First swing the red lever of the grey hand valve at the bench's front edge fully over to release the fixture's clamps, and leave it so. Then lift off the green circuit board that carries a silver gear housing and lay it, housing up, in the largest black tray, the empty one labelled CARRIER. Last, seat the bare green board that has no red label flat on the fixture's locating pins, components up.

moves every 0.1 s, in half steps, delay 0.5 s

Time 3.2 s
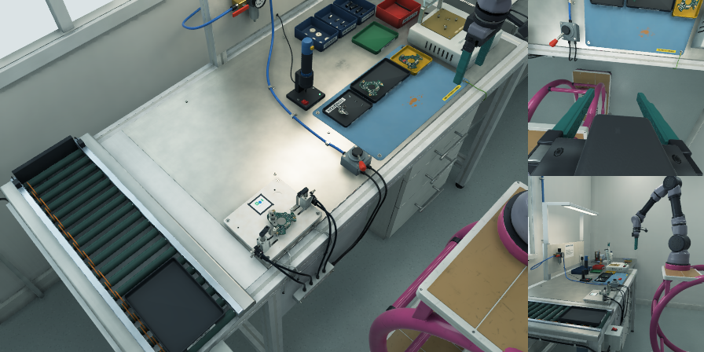C554 R612705472500600500571500570080e631578400

R500498498
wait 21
R483510489500506500466
R463522480500512500500
R446536471500518500500
R434544464500524500500
R424552459500526500500
R420554459502528500500
R418554459502528500500
R418554457500528502500
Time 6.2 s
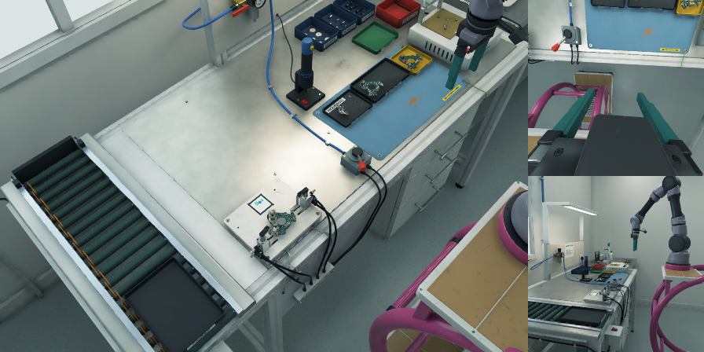C554 R605709469500600500576500565078e629579402

R418554457500528502500
R418554459500530500500
R418554459500530500500
R420554459500528502500
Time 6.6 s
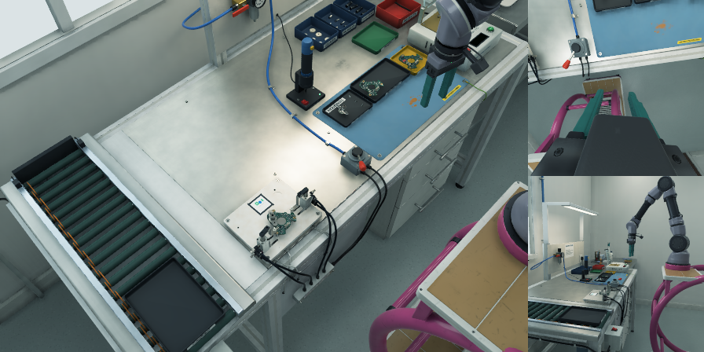C554 R588721461501600500588499548046e620582409

R420556459502526502500
R426558464502526502500
R444562471500520502500
R461566480500514500500
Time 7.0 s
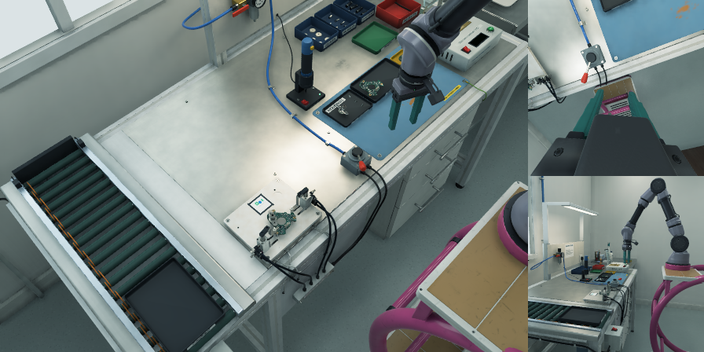C554 R571733453501600500596499528046e605587414

R481570489500508500500
R492566494
R500550498
R500530498
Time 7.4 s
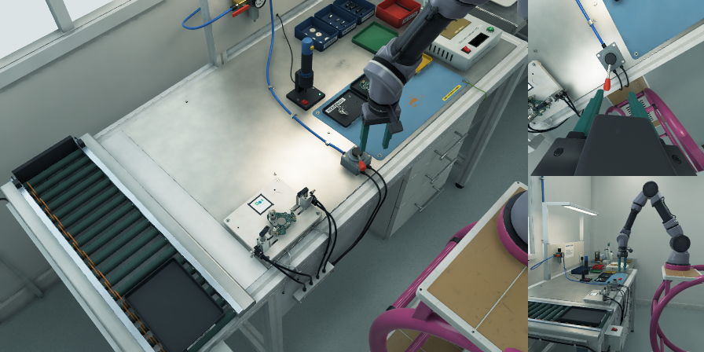C554 R556746446500600500599500511046e588595417

R500518498
R500510498
R502504498
hold
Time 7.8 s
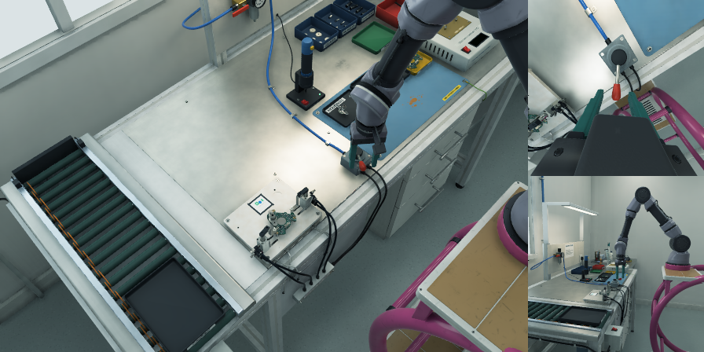C554 R553760444501600500600499507046e578605422

R500498498
hold
hold
hold
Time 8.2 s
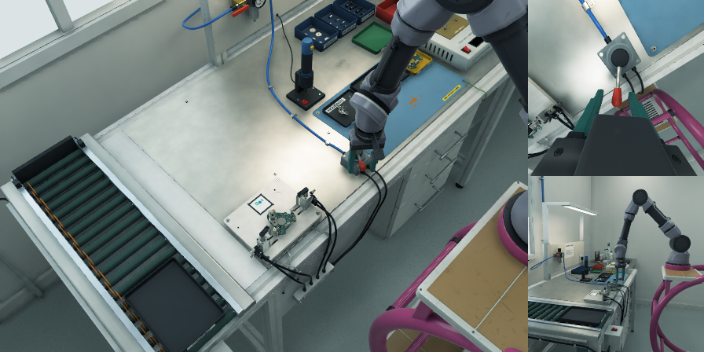C554 R553763444500600500600500507046e576607424

R502496498
R502496496
hold
hold
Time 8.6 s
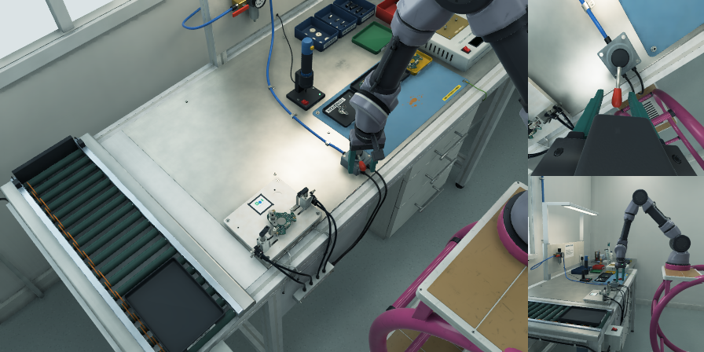C554 R553763444500600500600500507046e576607424

hold
hold
hold
hold
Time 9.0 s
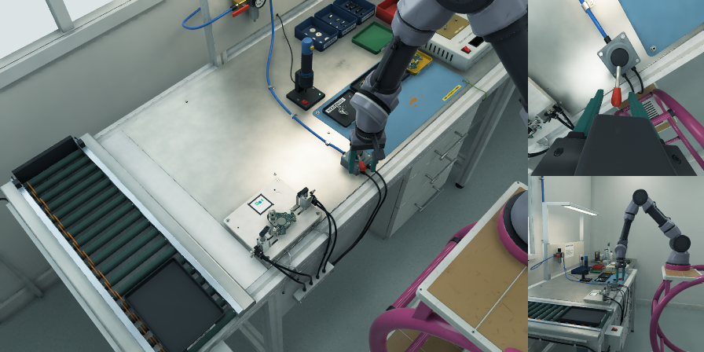C554 R553763444500600500600500507046e576607424

hold
hold
hold
hold
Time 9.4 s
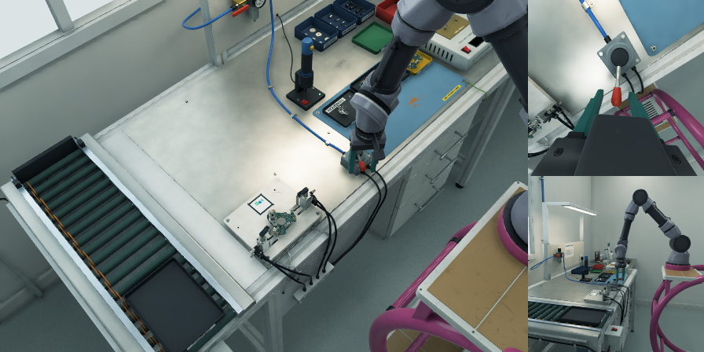C554 R553763444500600500600500507046e576607424

hold
hold
hold
hold
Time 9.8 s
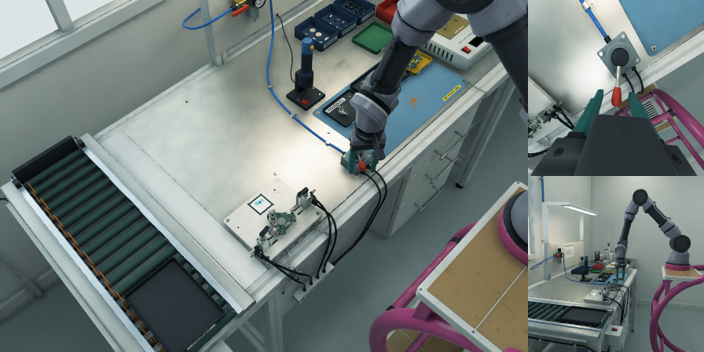C554 R553763444500600500600500507046e576607424

hold
hold
hold
hold
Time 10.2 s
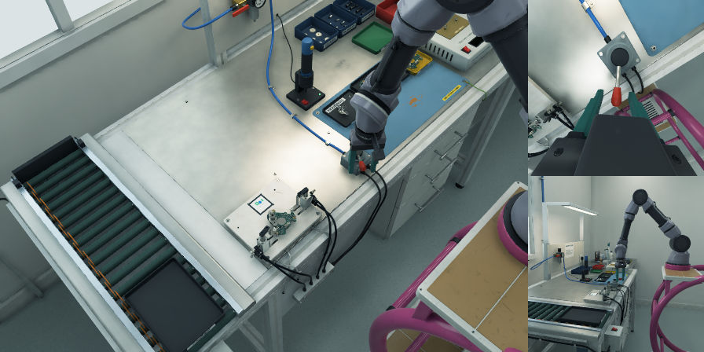C554 R553763444500600500600500507046e576607424

hold
hold
hold
hold
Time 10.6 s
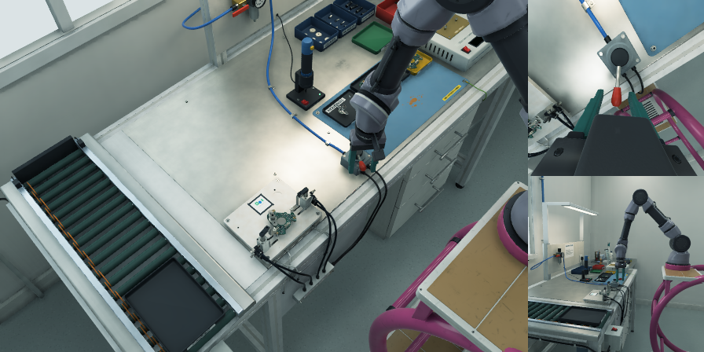C554 R553763444500600500600500507046e576607424

hold
hold
hold
hold
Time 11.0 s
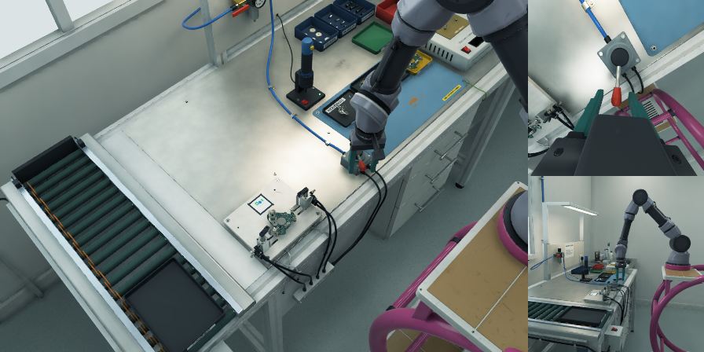C554 R553763444500600500600500507046e576607424

R500496498500500500468
hold
hold
hold
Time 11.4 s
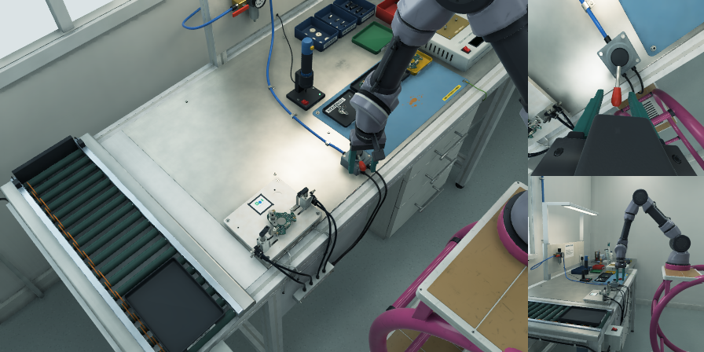C554 R553763444500600500600500507046e576607424

hold
R498498498500500500492
hold
hold
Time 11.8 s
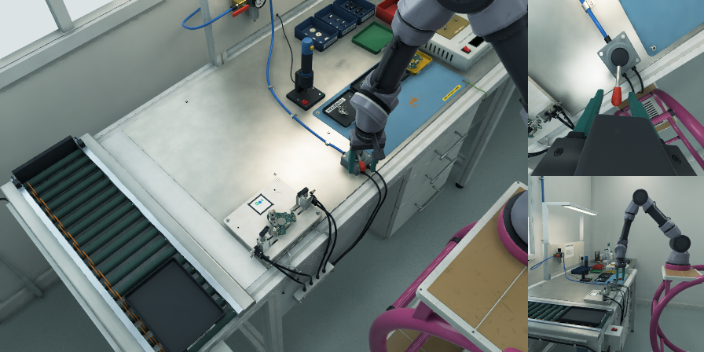C554 R553763444501600500600499507018e576607424

R502498500502494500500
R508498500502486502500
R516498503500476502500
R522498505500466500500
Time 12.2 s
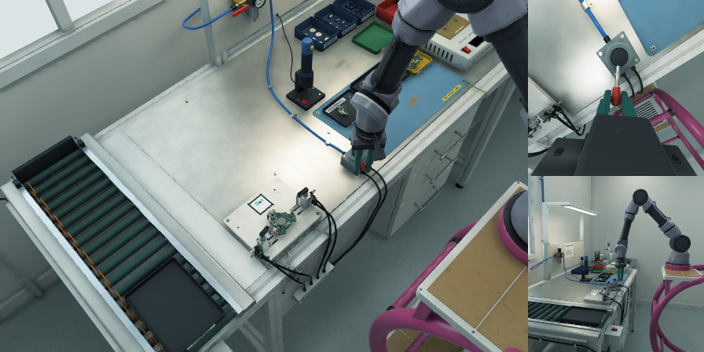C554 R553763444501600500600500507018e576607424

R524498507500462500500
R524498507500462500500
R523498509500462500500
R523498511500462500500
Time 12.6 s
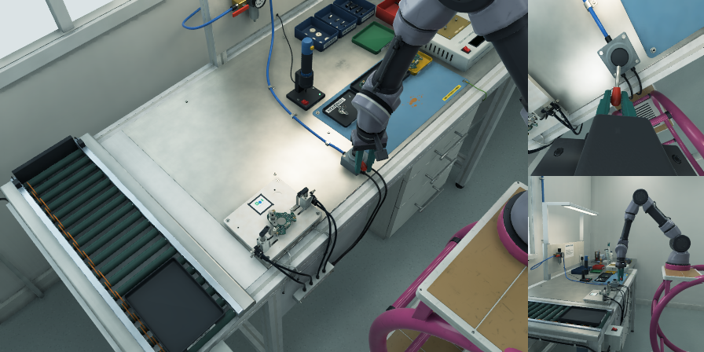C554 R554763444500600500599500517018e578606425

R521498513502462498500
R521498513502462498500
R519498515502462500500
R519498517500462500500
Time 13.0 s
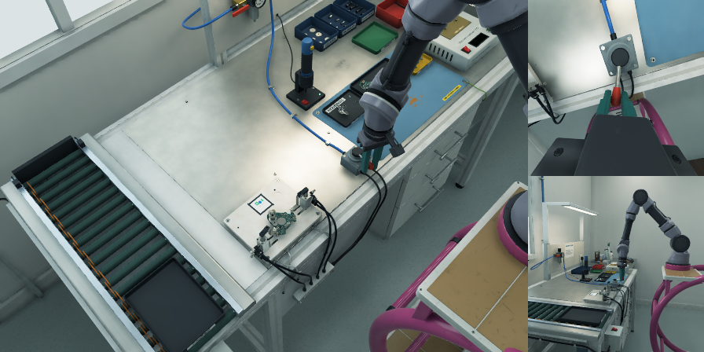C554 R559763446500600499590501544018e582606429

R517498517500462500500
R517498519502462500500
R515498519502462500500
R513498519502462500500
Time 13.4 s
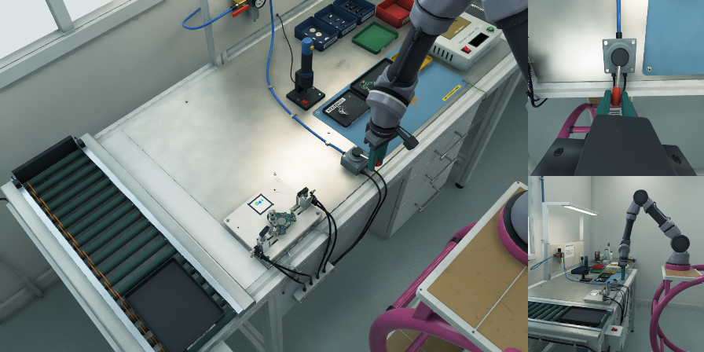C554 R563763449500600500571500570018e586606433

R511498521500462500500
R511498521500462498500
R509498523502462500500
R507498522502462500500
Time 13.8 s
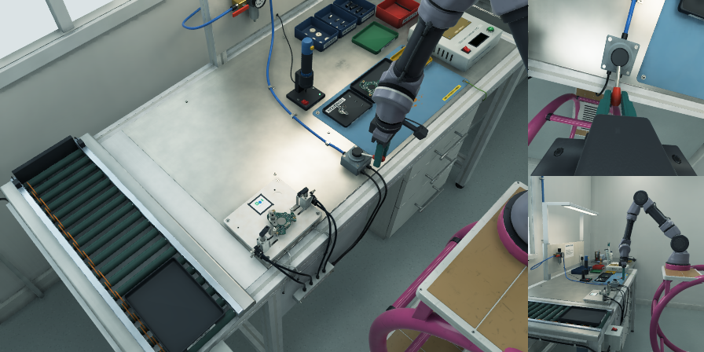C554 R566763452500600500552500585018e590606437

R505498520502466500500
R503498514502476500500
R502498506502486500500
hold
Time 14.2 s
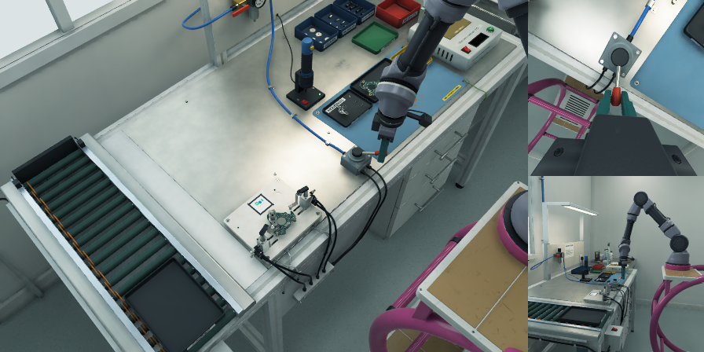C554 R568763456500600499526501597018e595607441

R502498502500498500500
hold
hold
R500498498
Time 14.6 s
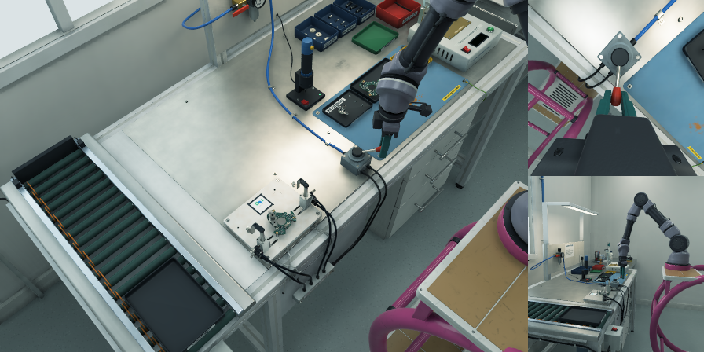C554 R568763459500600500507500600018e597607444

hold
hold
hold
R500498498500500500516
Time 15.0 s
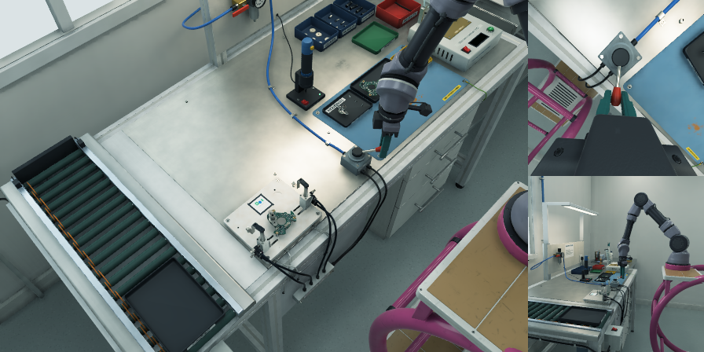C554 R568763459500600500507500600018e598608444

hold
hold
hold
hold
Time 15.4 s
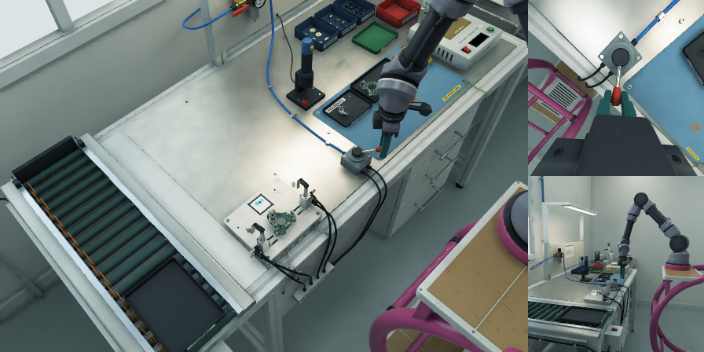C554 R568763459500600500507500600018e598607444

hold
R500494498
R500474500
R496452498
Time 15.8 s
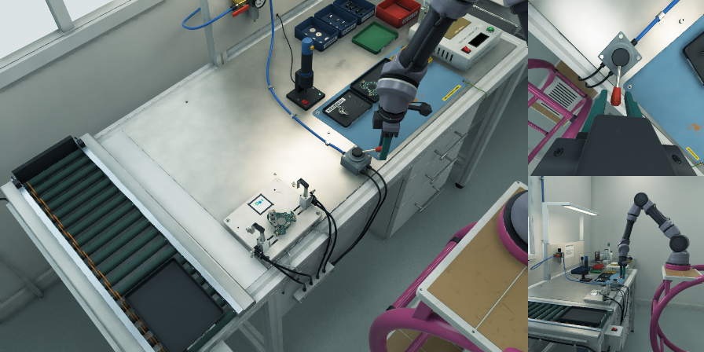C554 R568763459500600500507500600034e598608444

R473438480
R448438461500500502500
R429444446502500504500
R421452439502502504500
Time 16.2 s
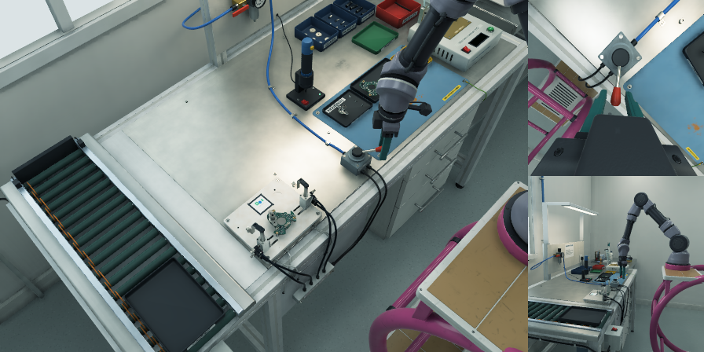C554 R568759459500600500507500600034e599606443

R414462437500502504500
R412472437500502504500
R412484433500502504500
R410492433500502504500
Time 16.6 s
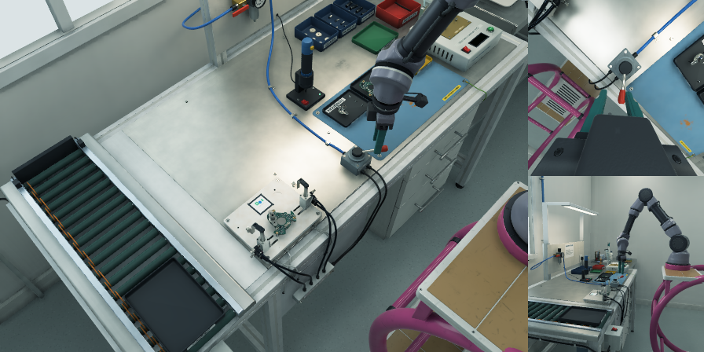C554 R559749453498600500507500600034e601599435

R410496433500502504500
R410496433500502504500
R410496435500502506500
R410498435500502506500
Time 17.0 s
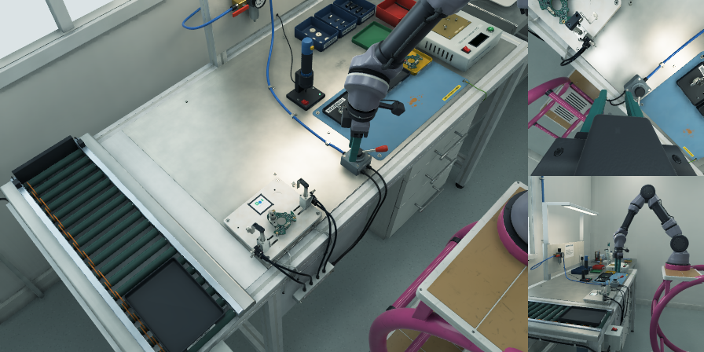C554 R540743440496600501509499600034e593597426

R412502435
R414510435502500504500
R429530448502502504500
R448548461
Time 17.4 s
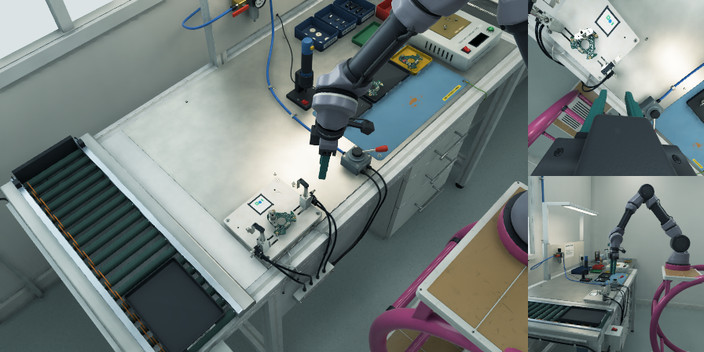C554 R520742426493600501510500599034e582600419

R469548476
R485532487
R494516494
R498508496
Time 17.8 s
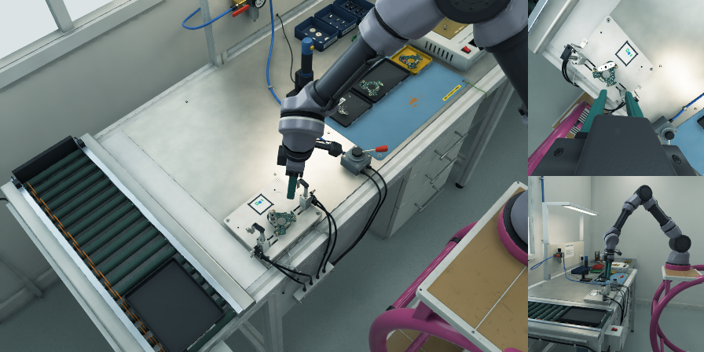C554 R502746413491600502511500599034e570606412

hold
hold
hold
hold
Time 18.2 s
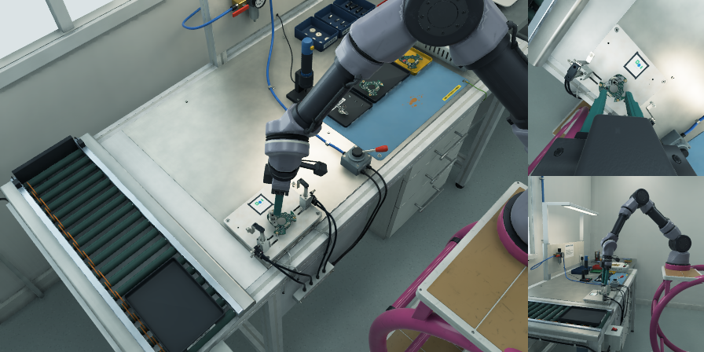C554 R498754410490600501511500599034e562612410

hold
R502498500
hold
R502498500
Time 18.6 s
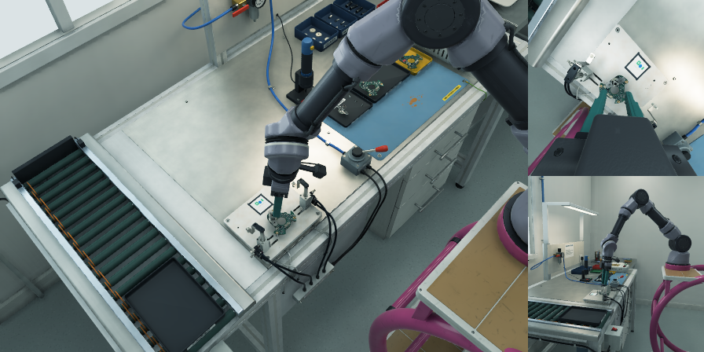C554 R498754410490599502511500599034e562613410

hold
hold
hold
hold
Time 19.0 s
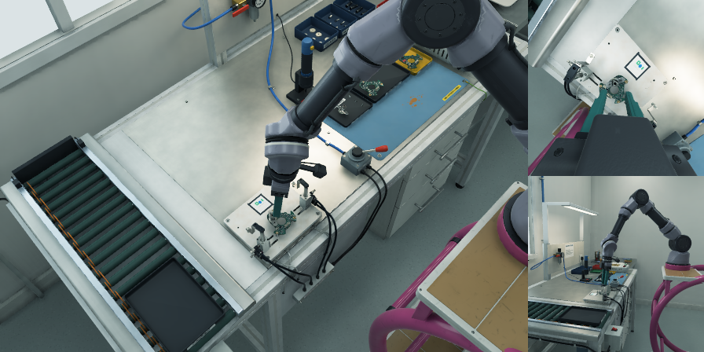C554 R498754410490599502511500599034e562613410

hold
hold
hold
hold
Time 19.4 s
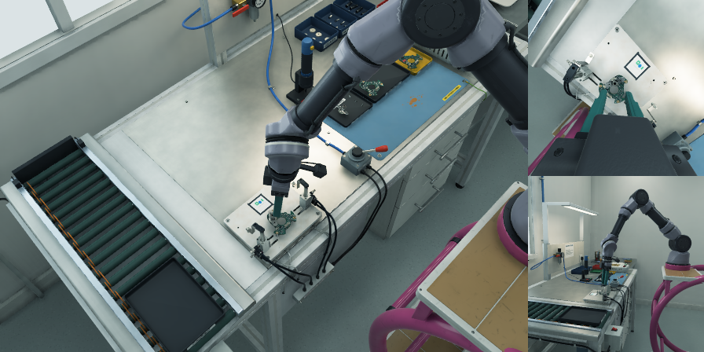C554 R498754410490599502511500599034e562613410

hold
R494510500
R486522499e483524511
R484530499e479528513
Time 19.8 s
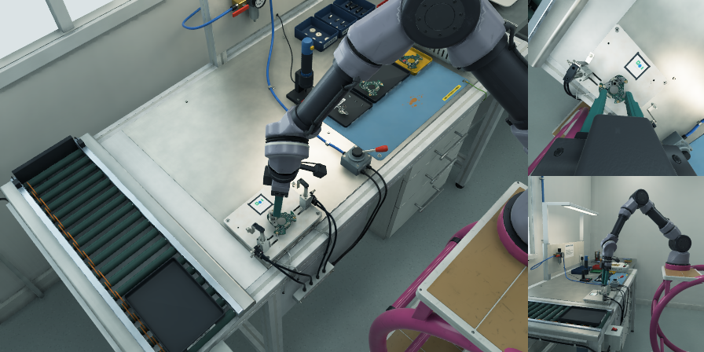C554 R498754410490599502511500599034e562613410

R486528499e480526505
R492522498500498502500e484518499
R498516498
R502510500500500500500
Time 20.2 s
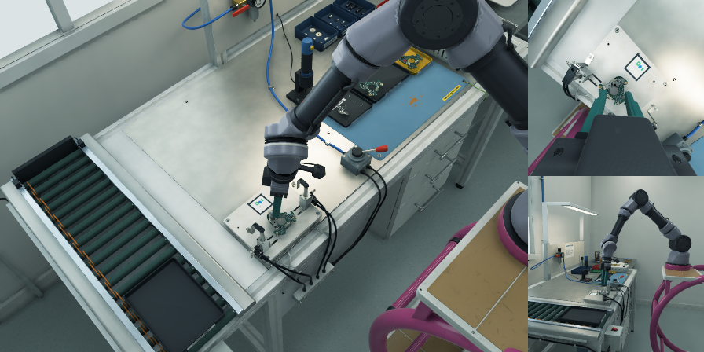C554 R496757410490600501511500599034e560615411

R500506500
R500502500
hold
hold
